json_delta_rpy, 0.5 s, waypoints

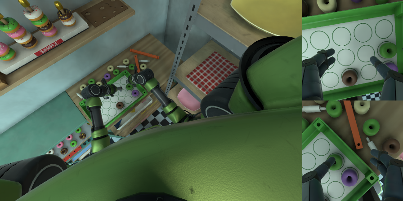R 507 -80 67, 34 -13 -93, -34 -94 1, 85, tips 0 -52 145, 12 51 146, -12 51 147. L 484 102 66, 25 -1 -97, 8 -100 3, 85, tips 0 52 146, 12 -51 146, -12 -50 147. Base. Camera 82 -20 848, 31 -12 -94, -37 -93 0

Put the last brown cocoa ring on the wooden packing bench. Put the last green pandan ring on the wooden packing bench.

{"right": {"position": {"x": 8.6, "y": 62.3, "z": 0.2}, "rotation": {"roll": 0.1, "pitch": 0.0, "yaw": 9.9}, "thumb": {"thumb_x": 0.0, "thumb_y": 0.3, "thumb_z": -0.1}, "index": {"index_x": 0.0, "index_y": 0.4, "index_z": -0.2}, "middle": {"middle_x": 0.0, "middle_y": 1.1, "middle_z": -0.2}}, "left": {"position": {"x": -84.8, "y": -5.2, "z": 1.7}, "rotation": {"roll": 2.1, "pitch": -6.3, "yaw": -14.8}, "thumb": {"thumb_x": 0.0, "thumb_y": -0.3, "thumb_z": -0.1}, "index": {"index_x": 0.0, "index_y": 0.5, "index_z": -0.1}, "middle": {"middle_x": 0.0, "middle_y": -0.4, "middle_z": 0.0}}, "base": {"forward": 0.0, "left": -0.2, "turn_left": 0.0}}
